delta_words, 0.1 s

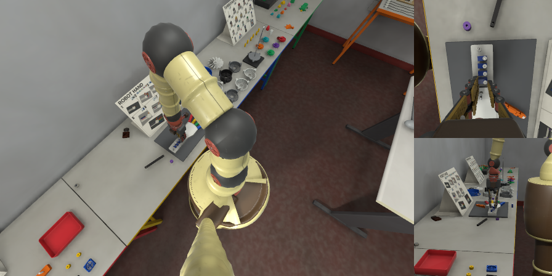R -164 917 413, 0 100 0, -82 0 57, 22. Camera 973, 0 91 41, 100 0 0

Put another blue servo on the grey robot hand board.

R down 2 tipaway 0 close 22
